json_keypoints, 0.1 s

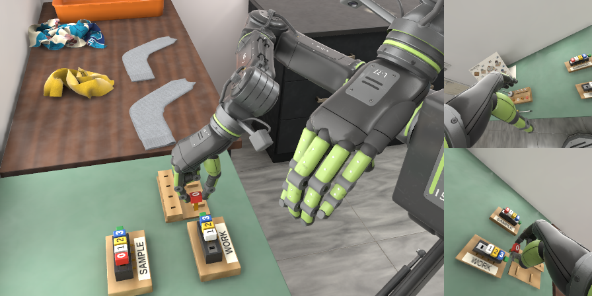R 437 -319 116, 1 0 -100, 94 -34 1, 8, tips 15 30 124, 15 62 125, 6 45 62, -10 43 56, -22 42 51. L 425 -40 344, 0 0 -100, -100 0 0, 96, tips 15 12 123, 21 -106 124, 4 -106 125, -13 -107 122, -28 -104 102. Base. Camera 731 193 649, -46 -67 -59, -83 56 1
{"right": {"points": [436.2, -318.7, 236.2, 423.6, -314.4, 116.2, 450.0, -324.0, 116.3], "thumb": [14.9, 30.5, 124.0], "index": [15.3, 62.2, 125.0], "middle": [6.4, 44.9, 62.4], "ring": [-10.0, 43.0, 55.6], "little": [-21.8, 41.7, 51.0]}, "left": {"points": [424.9, -39.8, 464.0, 366.8, -39.5, 344.0, 482.8, -39.5, 343.9], "thumb": [15.0, 12.0, 123.1], "index": [21.1, -105.6, 124.2], "middle": [4.0, -106.2, 125.3], "ring": [-12.6, -106.9, 121.5], "little": [-28.2, -104.4, 102.2]}, "base": [0.0, 0.0, 0.000]}

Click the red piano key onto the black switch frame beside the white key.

{"right": {"points": [441.2, -270.4, 232.1, 432.3, -267.4, 112.0, 451.2, -274.0, 112.1], "thumb": [16.2, 42.6, 120.1], "index": [17.3, 49.5, 121.0], "middle": [6.3, 44.4, 62.7], "ring": [-10.3, 42.4, 55.7], "little": [-21.1, 40.9, 51.2]}, "left": {"points": [424.7, -39.8, 464.1, 366.7, -39.6, 344.0, 482.7, -39.6, 344.1]}, "base": [-0.3, 0.0, 0.000]}
